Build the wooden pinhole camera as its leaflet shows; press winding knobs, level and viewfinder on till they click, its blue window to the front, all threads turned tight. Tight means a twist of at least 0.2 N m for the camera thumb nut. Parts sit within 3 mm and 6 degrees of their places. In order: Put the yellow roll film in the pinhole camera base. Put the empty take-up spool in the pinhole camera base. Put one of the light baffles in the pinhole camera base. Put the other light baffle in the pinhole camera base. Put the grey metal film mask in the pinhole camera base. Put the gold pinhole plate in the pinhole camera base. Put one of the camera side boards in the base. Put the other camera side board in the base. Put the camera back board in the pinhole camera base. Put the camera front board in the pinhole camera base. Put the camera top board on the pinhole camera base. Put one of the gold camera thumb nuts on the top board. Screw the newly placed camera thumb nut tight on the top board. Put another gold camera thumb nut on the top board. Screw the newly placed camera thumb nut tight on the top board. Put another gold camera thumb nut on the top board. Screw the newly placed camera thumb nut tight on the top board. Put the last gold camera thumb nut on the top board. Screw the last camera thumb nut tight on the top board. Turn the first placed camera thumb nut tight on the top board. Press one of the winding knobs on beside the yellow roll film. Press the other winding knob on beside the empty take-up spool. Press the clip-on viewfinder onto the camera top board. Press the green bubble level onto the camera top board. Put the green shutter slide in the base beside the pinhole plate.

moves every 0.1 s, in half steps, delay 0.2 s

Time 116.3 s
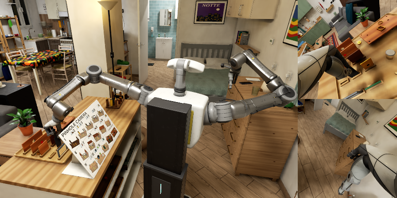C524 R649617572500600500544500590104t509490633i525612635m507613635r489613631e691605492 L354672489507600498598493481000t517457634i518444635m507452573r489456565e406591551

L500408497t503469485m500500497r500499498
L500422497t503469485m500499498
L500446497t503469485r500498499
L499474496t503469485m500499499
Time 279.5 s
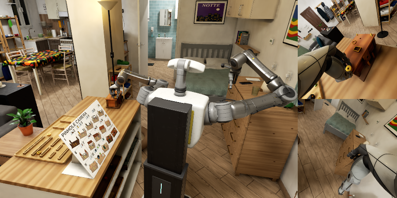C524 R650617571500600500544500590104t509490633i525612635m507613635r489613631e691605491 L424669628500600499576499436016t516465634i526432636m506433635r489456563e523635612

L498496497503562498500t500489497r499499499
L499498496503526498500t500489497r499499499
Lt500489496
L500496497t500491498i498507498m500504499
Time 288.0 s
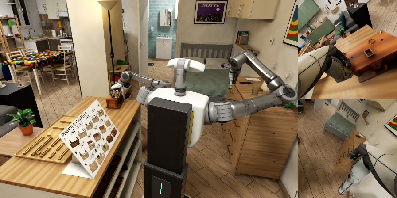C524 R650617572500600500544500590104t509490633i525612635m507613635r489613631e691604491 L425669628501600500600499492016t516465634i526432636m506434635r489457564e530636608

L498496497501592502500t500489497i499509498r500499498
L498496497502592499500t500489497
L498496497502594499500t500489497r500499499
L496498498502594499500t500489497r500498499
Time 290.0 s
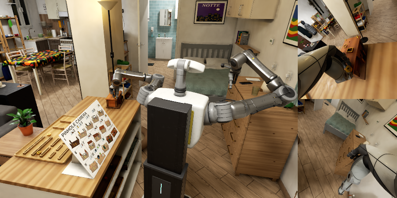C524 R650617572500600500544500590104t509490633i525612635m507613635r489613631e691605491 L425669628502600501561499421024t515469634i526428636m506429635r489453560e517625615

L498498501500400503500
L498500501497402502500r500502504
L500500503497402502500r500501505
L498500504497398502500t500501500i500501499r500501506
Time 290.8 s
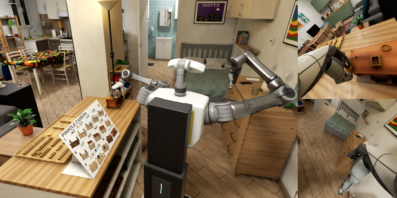C524 R650617572500600500544500590104t509490633i525612635m507613635r489613631e691605491 L425669629501600501587499550027t515471634i526428635m506428635r489455568e527638609

L496498498499416498500
L498498497499456498500
hold
hold
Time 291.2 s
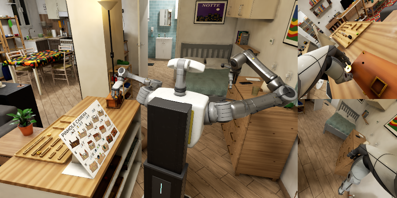C524 R650617572500600500544500590104t509490633i525612635m507613635r489613631e691604491 L425669629500600500540500592027t515471634i526428635m506428636r489457571e512636614

hold
L499498498500502500500t500497500i499502500m500504499
L498498497500504500500t501494500i499506500m500505499
L498498497500510500500t501491500i500509500m500505500
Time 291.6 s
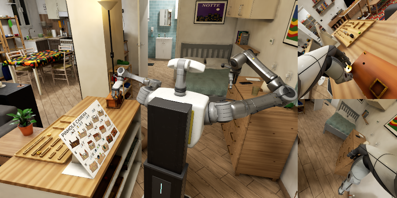C524 R650617571500600500544500590104t509490633i525612635m507613635r489613631e691604491 L425669629500600500538500592027t515471634i526428635m506428636r489457571e511636614

L500498497500514500500t501497500i500504500m500504500
L500500497500526500500t500502500i500499500m500501500
L500500497500540500500t500495499i499503499m500501499e538506491
L500500497502564499500t501490497i499506498m500503498r500500497
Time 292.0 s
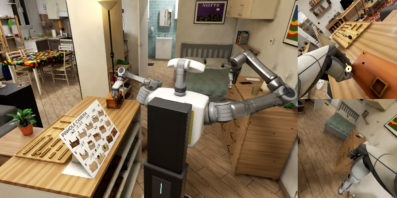C524 R650617571500600500544500590104t509490633i525612635m507613635r489613631e691604491 L425669629500600500546500589018t516467635i526432636m506433635r489457571e512636614

L502498496503586500500t501486496i499508498m500504498
L502498496501598502500t501488497r500500497
L502496496500600503500t501488497m500504499r500500497e561492479
L499496496500600503500t501489497r500500497
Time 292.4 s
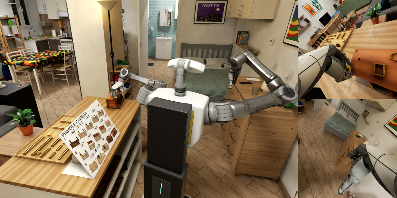C524 R650617572500600500544500590104t509490633i525612635m507613635r489613631e691605491 L425669629501600501582498557016t516465634i526432636m506434634r489457568e522638611

L499498496501598502500t501489497i498508498r500500497
L499498496501596502500t501489496m500505498r500499497
L499496496501594502500t501489496r500499497
L497498495503594500500t500490497i499509497r500499497
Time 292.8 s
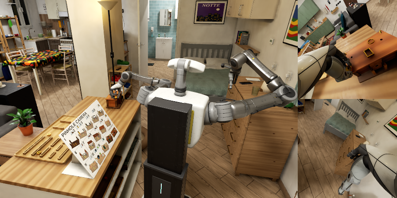C524 R650617572500600500544500590104t509490633i525612635m507613635r489613631e691604491 L425669628501600500600499491016t516465634i526432636m506433635r489456565e531633609

L497498495502596499500t500490497r500499498
L497496495502600499500t500490497
L498496497502600499500t500489497r500498499
L498496497502600499500t500489497
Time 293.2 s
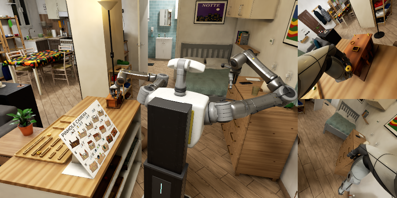C524 R650617572500600500544500590104t509490633i525612635m507613635r489613631e691604491 L425669628500600499572499431016t516465634i526432636m506433635r489455561e525623612

L498496497502594499500t500489497
L498496497503562498500t500489497
Lt500489497
Lt500489497
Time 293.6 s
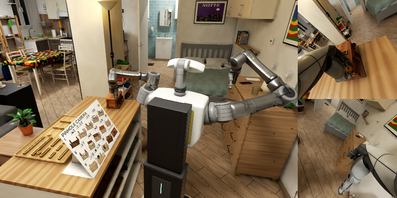C524 R650617572500600500544500590104t509490633i525612635m507613635r489613631e691604491 L424669628499600499514500401016t516465634i526433635m506434635r489453560e508620617

Lt500491497i498507498m500503499
Lt500493498i498506498m500502499
Lt500493498
Lt500492498
Lt500493498
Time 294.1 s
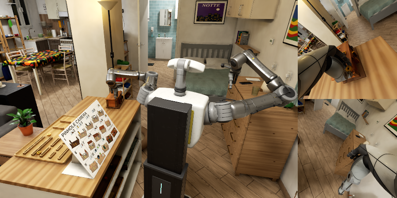C524 R650617572500600500544500590104t509490633i525612635m507613635r489613631e691604491 L424669628500600501510500400017t516466634i526432635m506433635r489453560e504620617

L500494497t500493498
Lt500493498
Lt500493498
Lt500492498
Lt500496499i500503499m500501499
L500496497500498500500t500501500i500500501m500501500
L502496496500492500500i500499500m500499500
L502496496500484500500
L502498496500460500500t500501500i500499499m500499500
L503498498500428500500m500499500e581504487
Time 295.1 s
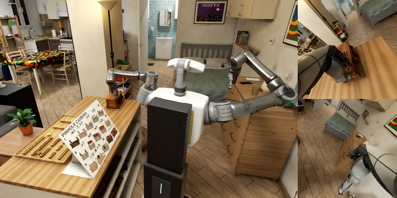C524 R650617572500600500544500590104t509490633i525612635m507613635r489613631e691604491 L424669628500600500512500401019t516467634i526431636m506432635r489453560e505620617

L503498498500404500500t500503500i499497500m500497500
L503498498498396501500
L502496499498396501500i500498500m500498499
L501498502498400501500m500500499
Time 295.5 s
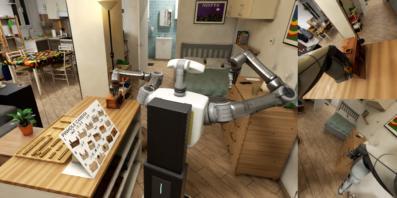C524 R650617571500600500544500590104t509490633i525612635m507613635r489613631e691605491 L425669628502600500554500416023t515468634i526429635m506430635r489453560e517620615

L500498503498402504500i500501500
L500500503498402504500m500501500r500501501
L498500501497402502500t500501500m500500501r500502505
L498502501498398501500r500503507
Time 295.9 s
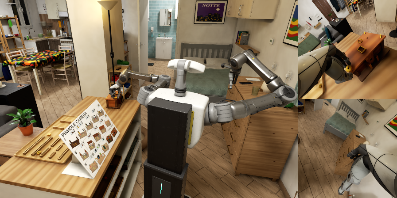C524 R650617571500600500544500590104t509490633i525612635m507613635r489613631e691605491 L425668628502600501596498471026t515470634i525427635m506428634r489453560e531626610

L497502500498394501500
L497500500498394501500r500500502e439516518
L496500498497394500500
L496498498499394498500r500500502
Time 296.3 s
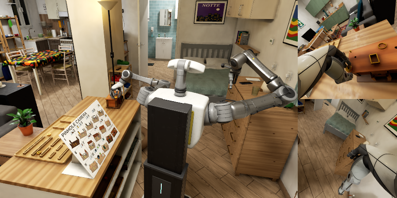C524 R650617572500600500544500590104t509490633i525612635m507613635r489613631e691605491 L425669629501600501591499541027t515471634i525428636m506428635r489456567e528636610

L496500498499416498500e427480522
L496498498499456498500
Lr500500502
hold
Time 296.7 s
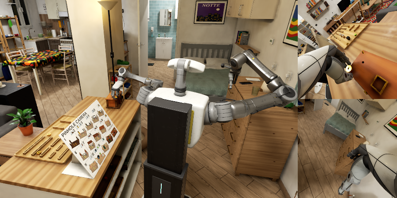C524 R650617572500600500544500590104t509490633i525612635m507613635r489613631e691605491 L425669629499600500543500590027t515471634i525428636m506428635r489456569e513635614

Lm501499500
L500498497t500498500i500504500m501503500r500500501
L500498497502502499500t501494500i500505500m500507500
L500498497502506499500t501491501i500506500m500505500
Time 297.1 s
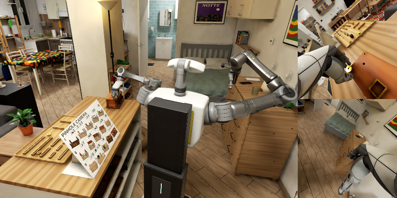C524 R650617571500600500544500590104t509490633i525612635m507613635r489613631e691604491 L425669629500600500538500592027t515471634i525428636m507428635r489456571e511634615

L499498498500512500500t500497501i500501500m500505500
L500498497500520500500t500499499i500503499m500502499
L500500497500532500500t500494497i499505498m500504498r500500498
L500500497500552500500t501489496i499508498m499505497r500500497
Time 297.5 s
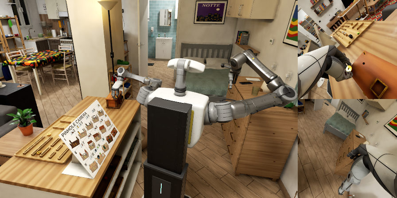C524 R650617571500600500544500590104t509490633i525612635m507613635r489613631e691604491 L425668629500600501542499591018t516467635i526431636m507433636r489456571e512634614

L500498497500572500500t501489497i499508498r500500497e562510481
L500498497501588502500t501488497i499508498m500505499r500500497
L500498497501592502500t501489497m500505499r500500497
L500498497501594502500t500489497r500500497
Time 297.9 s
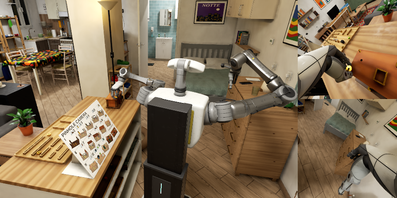C524 R650617572500600500544500590104t509490633i525612635m507613635r489613631e691604491 L425669628501600500570499571016t516466634i526432636m506434635r489456568e520636612

L502498499501592502500t500489497m500505498r500500497e545466488
L500498497501590502500t500489497r500499497
L500498497501588502500t500489497r500499497
L499498498501586502500t500489497r500499497
